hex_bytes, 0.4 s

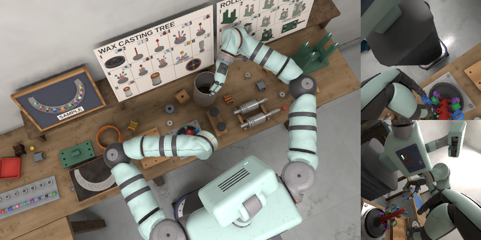R 116 1103 444, -38 87 -32, -18 -41 -89, 18, tips 13 19 104, 13 61 106, 5 37 62. L 53 1176 248, -32 75 58, -50 -66 57, 8, tips 13 -24 105, 13 -53 106, 5 -37 59. Base. Camera 1337, 0 96 28, 100 0 0

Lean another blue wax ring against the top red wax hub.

7F7800805800800800C7A8008008008008008008008008007C77FE8C777C7228C8FFF800800800800800800800800800800800800
